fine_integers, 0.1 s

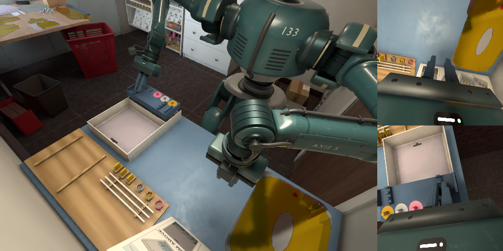R 320 -379 884, 58 0 -82, 0 -100 -1, 9. L 488 123 964, -9 1 -100, -1 100 1, 22. Base. Camera 728 145 1371, -57 -36 -74, -60 80 8
32034,-37936,88415,-29896,45,-9495,913,48755,12328,96388,92,-30532,-127,2240,0,0,0

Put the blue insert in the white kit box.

31788,-37755,88113,-29532,238,-9338,0,48766,12321,96379,90,-30531,-129,2240,0,-3,-1
